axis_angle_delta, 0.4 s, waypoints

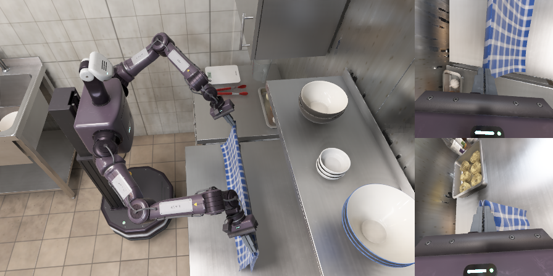R 638 -630 1062, 39 -70 -60, -83 1 -56, 2. L 640 -28 1062, 52 -26 -81, -84 1 -55, 1. Camera 463 -913 2172, 3 59 -81, 100 -8 -2

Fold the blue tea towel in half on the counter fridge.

right position: 0.2 -1.2 3.4; rotation: -0.01 -0.94 -0.35 10.5; gripper: 0.0
left position: 4.2 -1.3 3.4; rotation: -0.29 -0.91 -0.29 10.7; gripper: 0.0
